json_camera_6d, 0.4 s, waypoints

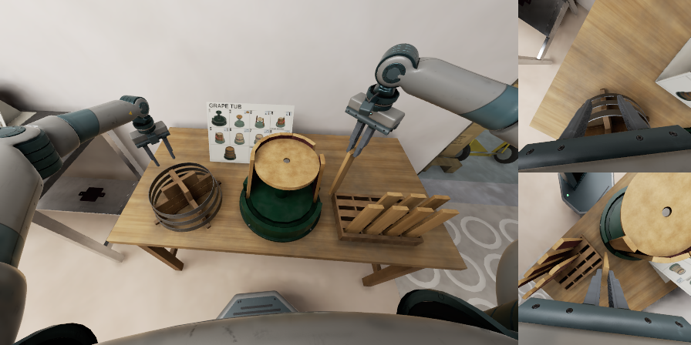R 305 -71 624, 3 62 79, -59 -62 51, 14. L -419 -59 863, 3 65 76, 79 -48 38, 60. Base. Head -5 52. Camera 787, 0 -62 -79
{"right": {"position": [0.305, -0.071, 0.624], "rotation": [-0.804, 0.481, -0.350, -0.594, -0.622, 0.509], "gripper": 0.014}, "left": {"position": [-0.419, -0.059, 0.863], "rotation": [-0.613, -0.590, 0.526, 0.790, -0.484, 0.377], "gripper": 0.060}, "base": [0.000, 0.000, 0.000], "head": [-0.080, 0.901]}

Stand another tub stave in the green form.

{"right": {"position": [0.275, -0.109, 0.646], "rotation": [-0.190, 0.785, -0.590, -0.980, -0.120, 0.156], "gripper": 0.000}, "left": {"position": [-0.419, -0.059, 0.863], "rotation": [-0.612, -0.590, 0.527, 0.790, -0.484, 0.377], "gripper": 0.060}, "base": [0.000, 0.000, 0.001], "head": [-0.080, 0.901]}
